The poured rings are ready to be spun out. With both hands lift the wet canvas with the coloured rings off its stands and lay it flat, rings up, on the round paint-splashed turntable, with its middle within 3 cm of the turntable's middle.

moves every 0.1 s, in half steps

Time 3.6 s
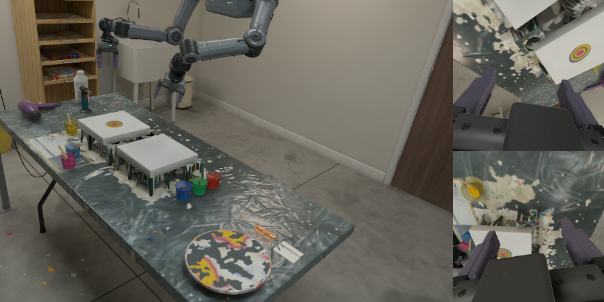C527 R351641750503598483557512581094e432596789 L443646657469591528405471490094e533570658

hold
R499494488498500502500 L490494497496496500500
R496486470494502506500 L473484489490490501500
R493478448493502512500 L455472482486484501500
R490470432491502516500 L439462477482478503500
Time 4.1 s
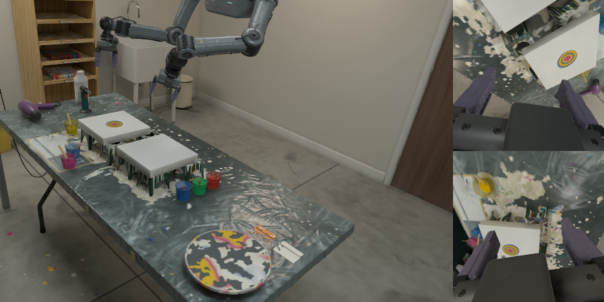C527 R350638741497598479557519580094e433596786 L436641655467593518406469484094e531570658

R490466422487504519500 L433458473478474505500
R490466420487504519500 L433458473478472505500
R492466420487504519500 L435458475478472507500e463504516
R490464420487504519500 L435456475478472509500e463516528
R490464422487504519500 L439458477480472509500e466522534
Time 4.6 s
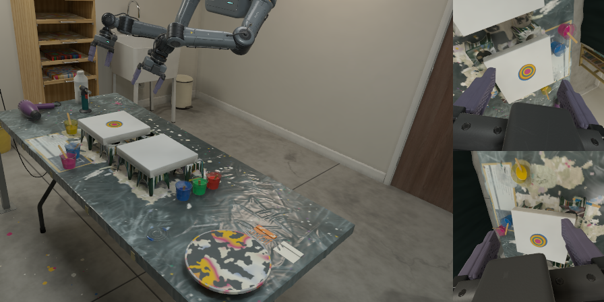C527 R347628719479592467555539574094e437593777 L418629647460591489415459467094e521570662

R490464420487504519500 L439460475483472511500e466522534
R492466422487504519500 L439460475483472513500e470518532
R492464422485504519500 L441460477483472513500e473514529
R492466428487504517500 L447464479485474513500e477510525
R493472438489504515500 L455468482487478513500e483504515
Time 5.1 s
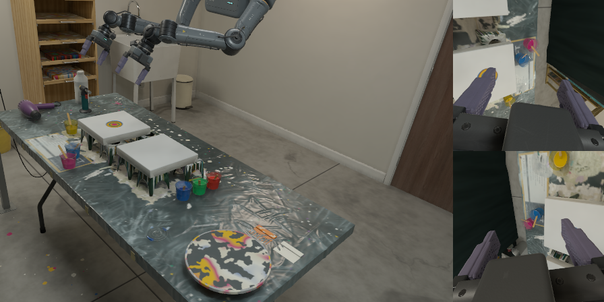C527 R345619700464583458550555567094e440589767 L403619641456584467429446455094e512574670

R494476452491504511500 L465476486489484511500e488500509
R498484466494502506500 L475484489492488508500e492498504
R497490482496500504500 L486492495494494506500e496500502
R500498494498500502500 L496496498
hold
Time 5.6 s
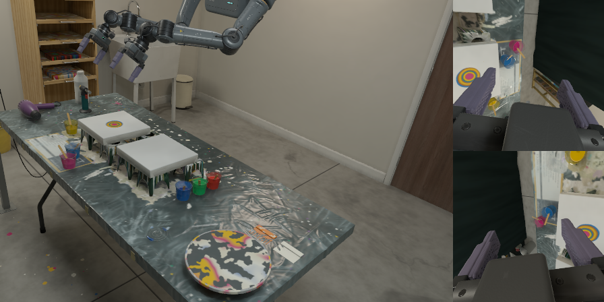C527 R344615692458579455548562563094e441587763 L397615639455578458437438452094e510574671

L500500500500500500500
hold
R500502500 L500502500
R500510500e502510500 L500510500e500510500
R500520500e500522500 L500522500e500520500
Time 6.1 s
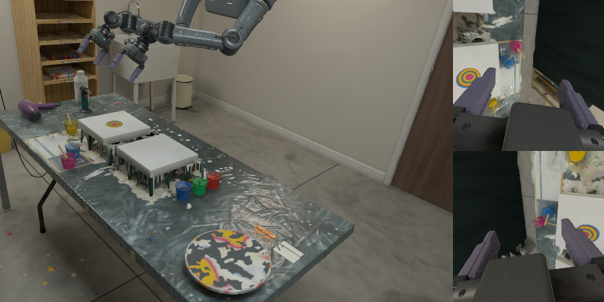C527 R344617692458579455548562563094e442588763 L397617639455578458437438452094e510575671

R500530500e500532500 L500530500e500530500
R500536500e500538500 L500536500e500538500
R500544500e502542500 L500544500e500542500
R500552500e504542500 L500552500e502544500
R500552500e504542500 L500550500e502542500
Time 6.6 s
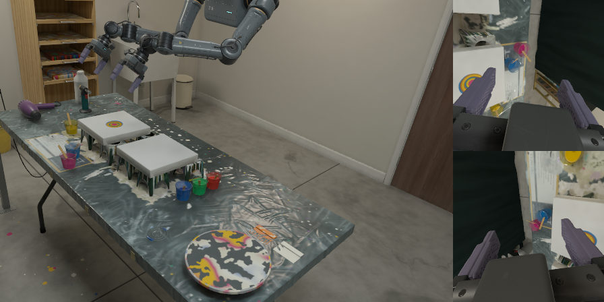C527 R344629692458579455548562563094e442598763 L397629639455578458437438452094e510585671

R500544500e502542502 L502544500e500542500
R500540502e500542502 L500540500e500540500
R500540502e502540500 L500540500e500540500
R500538500e500540500 L500538500e500540500
R498538498e500540500 L500540500e500540500
